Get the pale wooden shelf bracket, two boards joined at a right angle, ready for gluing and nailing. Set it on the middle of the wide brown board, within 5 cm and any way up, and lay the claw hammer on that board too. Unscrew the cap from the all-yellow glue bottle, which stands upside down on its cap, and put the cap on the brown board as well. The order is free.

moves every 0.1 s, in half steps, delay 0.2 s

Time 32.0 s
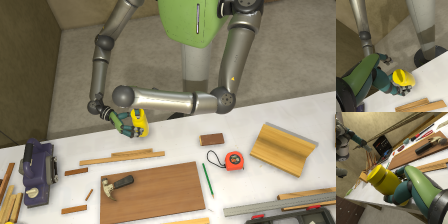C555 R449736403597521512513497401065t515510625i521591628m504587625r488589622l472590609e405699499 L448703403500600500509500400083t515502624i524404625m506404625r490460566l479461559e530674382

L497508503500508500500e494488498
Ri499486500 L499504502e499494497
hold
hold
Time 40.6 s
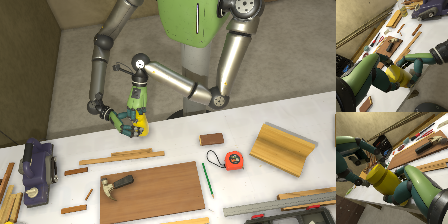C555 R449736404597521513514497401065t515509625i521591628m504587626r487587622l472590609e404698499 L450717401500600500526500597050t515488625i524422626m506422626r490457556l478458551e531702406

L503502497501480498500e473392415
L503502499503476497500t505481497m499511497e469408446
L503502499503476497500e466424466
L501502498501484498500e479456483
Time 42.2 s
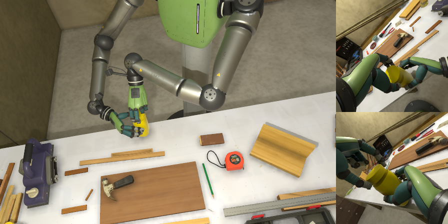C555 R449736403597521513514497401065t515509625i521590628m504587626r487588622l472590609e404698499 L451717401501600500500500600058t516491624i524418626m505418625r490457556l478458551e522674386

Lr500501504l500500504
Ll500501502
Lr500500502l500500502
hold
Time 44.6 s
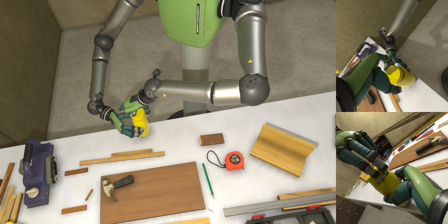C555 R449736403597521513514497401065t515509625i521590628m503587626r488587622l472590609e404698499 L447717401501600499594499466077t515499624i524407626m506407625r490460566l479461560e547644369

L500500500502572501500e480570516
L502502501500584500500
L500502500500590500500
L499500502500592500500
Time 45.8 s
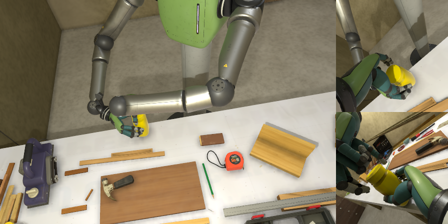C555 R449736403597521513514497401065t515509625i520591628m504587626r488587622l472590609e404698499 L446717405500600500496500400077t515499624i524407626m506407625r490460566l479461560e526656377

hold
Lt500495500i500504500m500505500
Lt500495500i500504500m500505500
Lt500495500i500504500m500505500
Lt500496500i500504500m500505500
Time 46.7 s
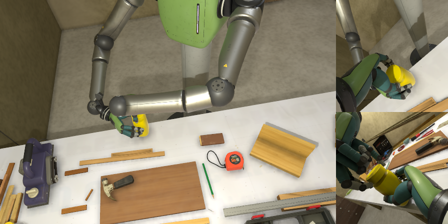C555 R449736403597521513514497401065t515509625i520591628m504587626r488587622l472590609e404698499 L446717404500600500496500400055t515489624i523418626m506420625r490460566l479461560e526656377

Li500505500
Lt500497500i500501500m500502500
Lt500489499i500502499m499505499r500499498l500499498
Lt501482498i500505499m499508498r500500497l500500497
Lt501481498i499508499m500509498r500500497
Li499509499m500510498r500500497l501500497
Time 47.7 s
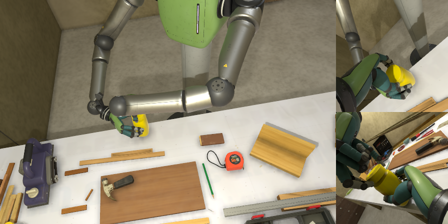C555 R449736403597521513514497401065t515509625i520591628m504587626r488587622l472590609e404698499 L446717404500600500496500400051t515487624i524421625m506422625r490460561l479461555e526656377

Lr500499497l500500498
L500498500500490500500
Rt502543489i501491500r500497501 L500498500500474500500
L500498500500456500500t502481497r499499499l500499499
Rr500495500 L500498500500442500500e553498481
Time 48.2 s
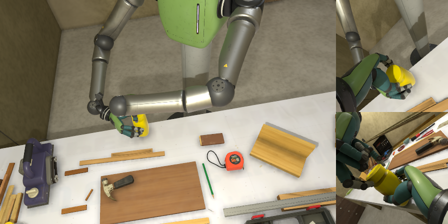C555 R449736403597521513514497401065t515509625i520591628m504587626r488587622l472590609e404698499 L446717404500600500499500400051t514487624i524421625m506422625r490459558l479460552e526656376

L500498500500434500500e558492481
L500498500500432500500r500499499l500499499e557490483
L500500500499430502500e555488484
L502500501499430502500e549482486
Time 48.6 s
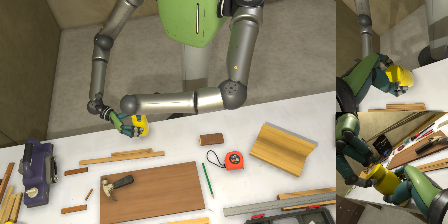C555 R449736404597521513514497401065t515509625i521591628m504587626r487587622l472590609e404698499 L446717403500600499544499410051t514487624i524421625m506422625r490459557l478459552e539655372

L502500501502432501500e538474488
L502500501500432500500e528470490
L502500501500430500500
L500500500500432500500
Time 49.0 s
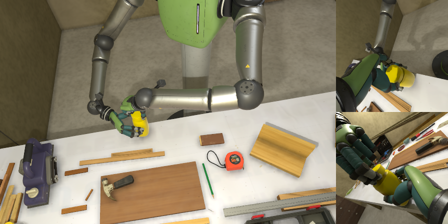C555 R449736404597521513514497401065t515509625i521591628m504587626r487587622l472590609e404698499 L446717402500600499584499445051t514487624i524421625m506422625r490458556l478459551e548650370

L500502500500432500500t504482497r500499500
L499502502500430500500
L497502501500430500500
L497500501500430500500
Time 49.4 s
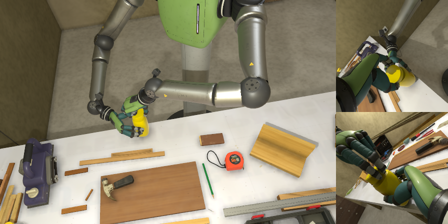C555 R449736404597521513514497401065t515509625i521591628m504587626r487587622l472590609e404698499 L447717401500600499600500493051t514487624i524421625m506422625r490457556l478459551e550652370

L499500502500430500500
L499500502498430499500e460536518
L500502500498430499500e451530518
L500502500498430499500e448530521
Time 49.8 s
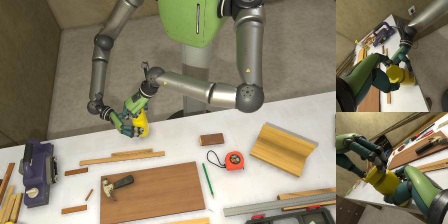C555 R449736404597521513514497401065t515509625i521591628m504587626r487587622l472590609e404698499 L448717400500600500592500538051t516487624i523421625m506422625r490457556l478459551e547659372

L501502503501430498500e443532526
L501500503501430498500t501481498e442532530
L500502500499430497500e440532534
L500502500499430497500e441530536
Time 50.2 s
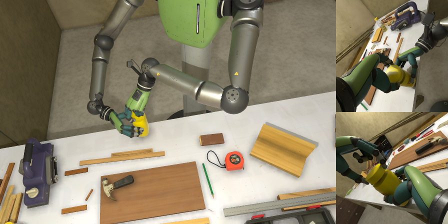C555 R449736404597521513514497401065t515509625i521591628m504587626r487587622l472590609e404698499 L450717400499600500561500579051t516487624i523421625m506422625r490457556l478459551e537666376

L499502502499440497500e448516530
L499502502500456496500e457498519
L500500500500474496500e473492508
Le488496504
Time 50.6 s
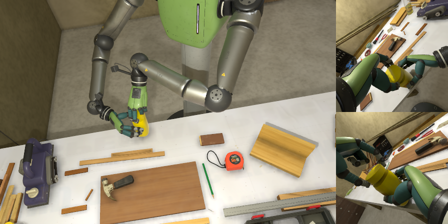C555 R448736403597521513514497401065t515509625i521591628m504587626r487587622l472590609e404698499 L451717401499600500516500599051t515487624i523421625m506422625r490457556l478459551e525671383

L500502500501498498500
hold
hold
L500500500
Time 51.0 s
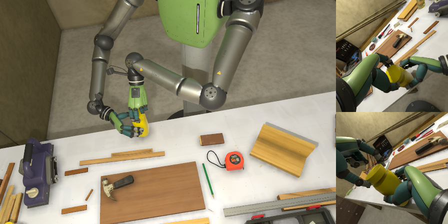C555 R448736403597521513514497401065t515509625i521591628m504587626r487587622l472590609e404698499 L451717401500600500504500600051t515487624i523421625m506422625r490457556l478459551e522670384

L500496500e495486496
Rt504544489i499491500 L500494500e494478493
Le494478493
L502498501
hold
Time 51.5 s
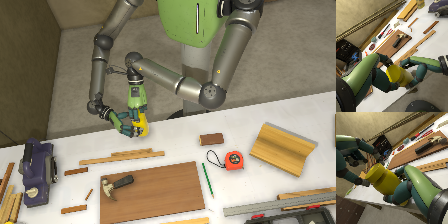C555 R449736403597521513514497401065t515509625i521591628m504587626r487587622l472590609e404698499 L451716401501600500504500600051t515487624i523421625m506422625r490457556l478459551e522668383

hold
L500496500e497490497
L500490500e496480494
L500482500e494474493
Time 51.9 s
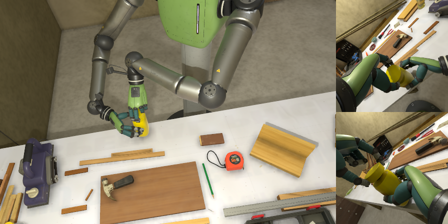C555 R449736403597521513514497401065t515509625i520591628m504587626r487587622l472590609e404698499 L451716401501600500504500600051t516487624i523421625m506422625r490457556l478459551e521666383

L500478500e494472493
L501478503e494472493
L501478503e493472495
L500482500e493474495
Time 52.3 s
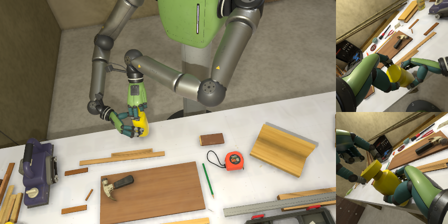C555 R449736403597521513514497401065t516509625i520591628m504587626r487587622l472590609e404698499 L451712401501600500504500600050t516487624i524421625m506423625r490457556l478459551e520661381

L500488500e495478496
L500492500t500482497m501508498
hold
hold
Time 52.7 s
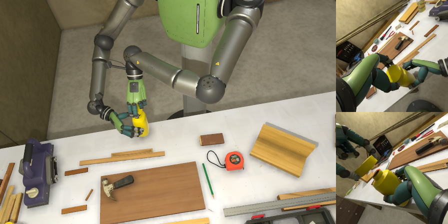C555 R449736403597521513514497401065t516509625i520591628m504587626r487587622l472590609e404698499 L451708402501600500504500600050t516487624i524421625m506423625r490457556l478459551e519655380

hold
Rt502544489i500491500r500497500 L505498493e505490493
L511496485500502500500e514476487
L522492473500506500500e529464477
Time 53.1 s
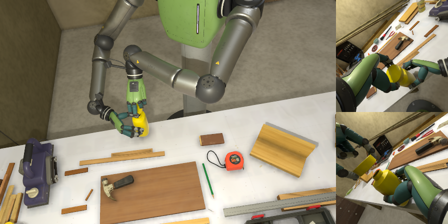C555 R449736403597521513514497401065t516509625i520591628m504587626r487587622l472590609e404698499 L451708402501600500504500600050t515487624i524421625m507423625r490457556l478459551e519655380

L534488460500508500500e547466472
Rr500495500 L543492449500510500500e565476469
L550500443500512500500e578484470
L553510440500512500500e585490473
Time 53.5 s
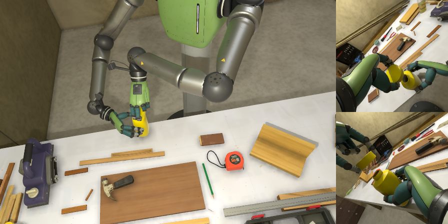C555 R449736403597521513514497401065t515509625i520591628m504587626r487587622l472590609e404698499 L457706394501600500509500600050t515487624i524421625m507423625r490457556l478459551e529648374

L554520438500510500500e587494480
L553528440500510500500e584498485
L554530443500510500500e586512493
L553532442500510500500
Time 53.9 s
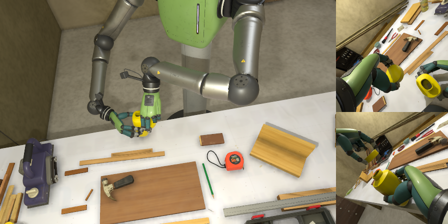C555 R449736403597521513514497401065t515509625i520591628m504587626r487587622l472590609e404698499 L467708383501600500516500599050t515487624i524421625m507423625r490457556l478459551e543646370

L551534441500510500500
L550532443500510500500
L553532442500510500500
L553536442500510500500e568498509
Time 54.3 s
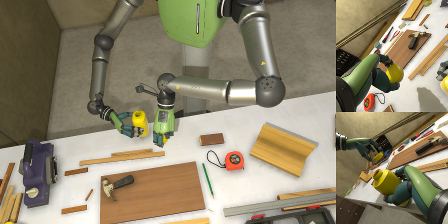C555 R449736403597521513514497401065t515509625i520591628m504587626r487587622l472590609e404698499 L480716368501600500525500597050t515487624i524421625m507423625r490457556l478459551e566648369

L552538444500510500500e563496511
L550534447499510502500e558498511
L549534451499508502500
L539544460500506500500
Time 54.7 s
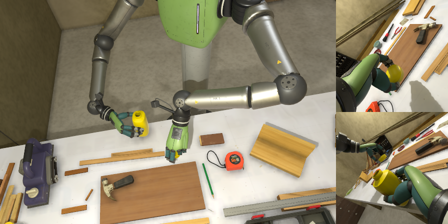C555 R449736403597521513514497401065t515509625i520591628m504587626r487587622l472590609e404698499 L491724355501600500533500594050t515487624i524421625m507423625r490457556l478459551e580648371

L527558472500506500500
L515558485
L507550494t502482497i498509499
Rt501544489r501496500 L501536498e489514500
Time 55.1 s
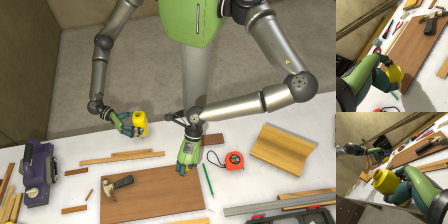C555 R449736403597521513514497401065t515509625i520591628m504587626r487587622l472590609e404698499 L499735347501600500538500593050t515487624i524421625m507423625r490457556l478459551e585652374

L501522498
L501510498
hold
hold
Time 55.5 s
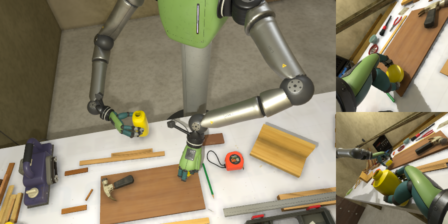C555 R449736404597521513514497401065t515509625i520591628m504587626r488587622l472590609e404698499 L500742347501600500538500593050t516487624i523421625m507423625r490457556l478459551e583654374

hold
R500502500 L500504500
L501510498
R500504500 L499514497
L498518495
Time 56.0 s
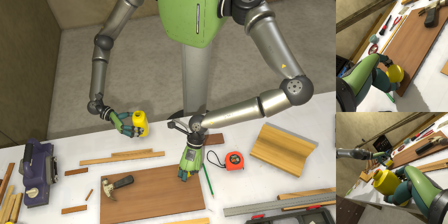C555 R449736404597521513514497401065t515509625i520591628m504587626r488587622l472590609e404698499 L500743347501600500538500593050t516487624i523421625m507423625r490457556l478459551e583655374

R500504500 L498514495
L499510497
R502504501
hold
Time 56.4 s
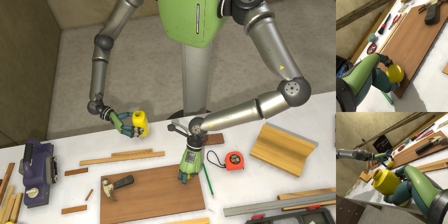C555 R449736403597521513514497401065t515509625i521591628m504587626r488587622l472590609e404699499 L499746346501600500538500593050t516487624i523421625m507423625r490457556l478459551e582656374

hold
Rt501534494i500494501m500488498r500497500 Lt500486499i499507500m500506499
Rt500512500i500498501m500496500r500499500 Lt500495500i500502500m500502500
Rt500499500i500501500m500501500r500501500 Lt500501500i500499500m500499500
R500504500t500499500i500502500r500501500l500502500 Lt500501500m500499500
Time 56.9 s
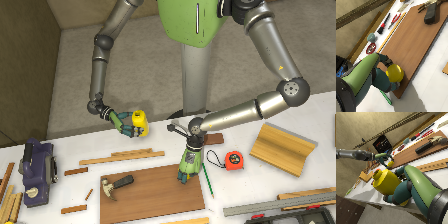C555 R449736403597521513514497401065t516509625i521591628m504587626r488588622l472590609e404699499 L499746346501600500538500593050t516487624i523421626m507423625r490457556l478459551e582657374

Rt500499500m500502500r500502500l500503499 Lt500502500i500498500m500498500
Rt499499500m500502500r500503500 Lt500502500i500498500m500498500
Rt499495499i500503499m500505500r500506500l500505498 Lt500505500i500495500m500493500r500501501l500501501
Rt499486499i500510498m500510500r500511500l500508497 Lt500509500i500490500m500488500r500502504l501503503
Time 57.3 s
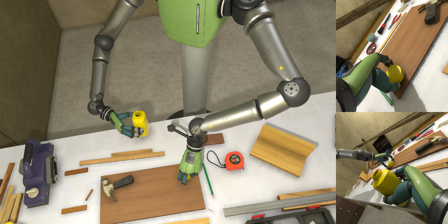C555 R449736403597521513514497401070t516506625i521592628m504589626r488589622l472591609e404699499 L499747346501600500538500593055t516489624i523418626m507420625r490457556l478459551e582657374

Rt500482498i500514496m500514499r500513500l500508496 Lt500511500i500488500m500487500l501502505
Ri500514496m500512499l500508496 Li500492500r500501507
Ri500507498r500506499l500507496
R500500500t500499500l499506497 Lt499501500r500500504l500500502
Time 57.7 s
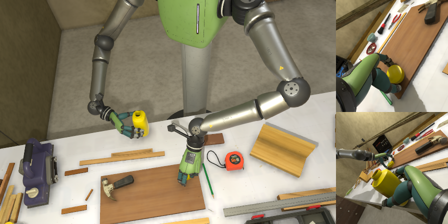C555 R449736404597521513514497401096t515490623i521601626m504602625r488603622l473597606e404699499 L499746346501600500538500593077t516500625i523407626m507407626r490459560l479461555e582657374

Rr500502500 Lr500500502
Lr500500502l500500502
hold
Ll500500502
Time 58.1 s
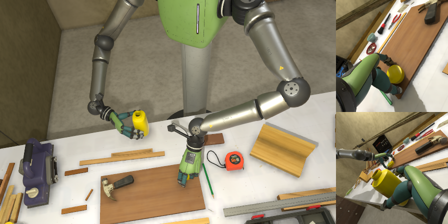C555 R449736404597521513514497401096t515487623i521605624m504606625r488607621l472603603e404699499 L499746346501600500538500593081t515502624i524405626m507405626r490460565l478461557e582657374

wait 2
R494500500 L500492500
R487498499 L501482498
R477496499 L501466498
R467494497 L500452500e512472496
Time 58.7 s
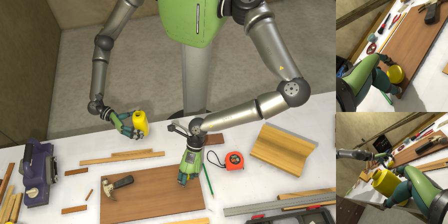C555 R448736404597521513514497401096t515487623i521605624m504606625r488607622l472604602e404699499 L499746346501600500538500593081t515502625i524405626m507405626r490460566l478461559e582656374

R456488492 L507442499e519464497
R452486491 L519444501500502500500
R447486493 L538450507
R442486493 L554458512500502500500
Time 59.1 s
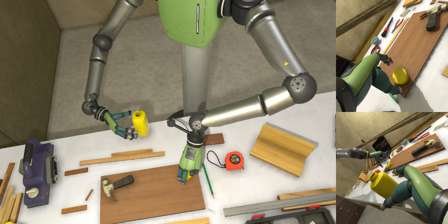C555 R441735403597521513514497401096t515487623i521605624m504606625r488607622l472604602e403697497 L500736345501600499538500593081t515502625i524405626m507405626r490460566l478461559e585651373

R444484494 L565468514500504500500
R447480493 L571476517
R448476494 L571480517503504499500
R451474492 L569480516
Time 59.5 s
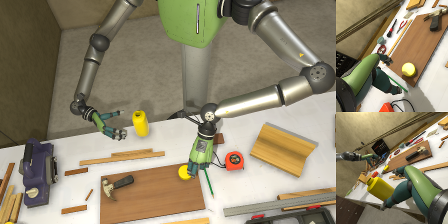C555 R429732401597521513513497401096t515487623i521605624m504606625r488607622l472604602e401694493 L511726348500600499540501592081t515502625i523405626m507405625r490460566l478461559e598645378

R459474494 L571478517500504500500
R467476495 L575476518500504500500
R480486496 L573476518500504500500
R488492497 L570476514500504500500
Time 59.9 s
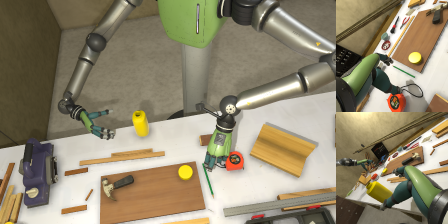C555 R418726399597521513514497401096t515487623i521605624m504606625r488607622l472604602e398689488 L527722351501600499542500591081t515502625i523405626m507405626r490460566l478461559e614641388

L574476516
R498500499 L575478518500504500500
L575484523
L572490524500504500500e547490585
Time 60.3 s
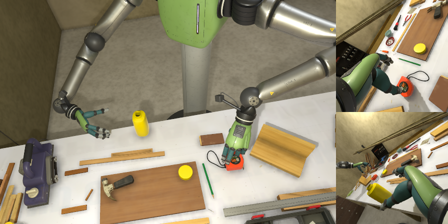C555 R415724399597521513514497401096t515487623i521605624m504606625r488607622l472604602e398688487 L545716356500600499545500589081t515502625i523405626m507405626r490460566l478461559e632636408

L574496525
L577502524502504501500
L574506525
L573506527501504498500
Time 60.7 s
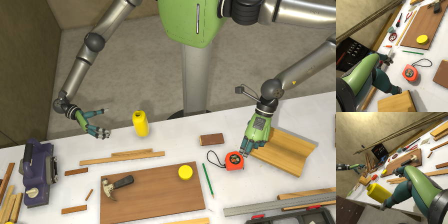C555 R415724399597521513514497401096t515487623i521605624m504606625r488607622l472604602e398688487 L562714361500600499547501588081t515502625i523405626m507405626r490460566l478461559e641633427

L573502527
L575500523500504500500
L575502523e505458556
L577504524500504500500e498452545
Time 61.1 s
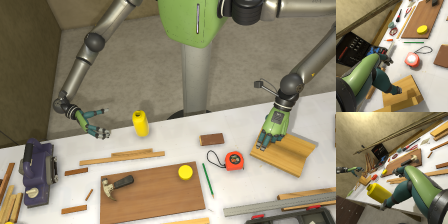C555 R415724399597521513514497401096t515487623i521605624m504606625r488607622l472604602e398688487 L576714366501600500550500587081t515502625i523405626m507405626r490460566l478461559e644628440

L571506521
L566508519500502500500
L552514515500502500500
L537518511500502500500
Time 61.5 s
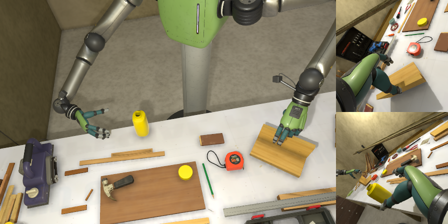C555 R415724399597521513514497401096t515487623i521605624m504606625r488607622l472604602e398688487 L592715371501600499552500585081t515502625i523405626m507405626r490460566l478461559e644617450

L519518506
L506514502
L500506500
L500502500
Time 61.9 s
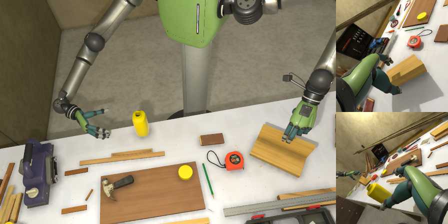C555 R415724399597521513514497401096t515487623i521605624m504606625r488607622l472604602e398688487 L601719374501600499553500585081t515502625i523405626m507405626r490460566l478461559e642609447

hold
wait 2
Lt500501500i500498500m499499500r500501501
Lt500504500i499494500m499496500r500502512l501502505
Lt500508499i498491499m498492500r498491538l501499526
